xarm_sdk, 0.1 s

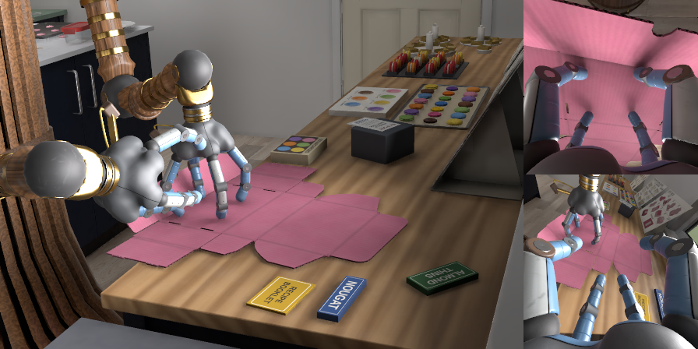R 612 -318 974, 10 91 -40, 90 -26 -35, 94, tips 0 -80 180, 80 0 179, -1 34 190, -32 3 190. L 521 -31 823, 7 0 -100, -72 70 -5, 116, tips 0 68 179, 68 0 179, 0 -68 179, -68 0 179. Base. Camera 1228 -1335 1411, -38 86 -34, 92 39 -5
right.set_servo_cartesian([612.3, -317.9, 973.9, -138.7, -57.7, 37.3])
right.set_gripper_position(409)
right.move_thumb(0.0, -79.6, 179.5)
right.move_index(79.6, 0.4, 178.8)
right.move_middle(-0.8, 34.1, 189.9)
right.move_ring(-31.8, 3.3, 189.9)
left.set_servo_cartesian([520.9, -30.6, 823.4, -177.2, 2.5, -134.1])
left.set_gripper_position(503)
left.move_thumb(0.0, 67.5, 178.6)
left.move_index(68.0, 0.4, 178.8)
left.move_middle(0.2, -67.7, 178.9)
left.move_ring(-67.6, -0.2, 179.0)
base.move(0.0, 0.0, 0.0)

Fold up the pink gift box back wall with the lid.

right.set_servo_cartesian([618.7, -307.7, 956.3, -134.6, -57.8, 32.8])
right.set_gripper_position(411)
right.move_thumb(0.0, -79.9, 179.4)
right.move_index(80.0, 0.4, 178.8)
right.move_middle(-0.8, 34.7, 190.6)
right.move_ring(-31.5, 3.4, 189.0)
left.set_servo_cartesian([519.4, -30.9, 821.8, -175.0, 4.6, -134.0])
left.set_gripper_position(505)
left.move_thumb(0.0, 67.5, 178.7)
left.move_index(67.9, 0.2, 179.1)
left.move_middle(0.1, -68.3, 178.9)
left.move_ring(-67.4, -0.1, 179.1)
base.move(-0.1, 0.0, 0.0)
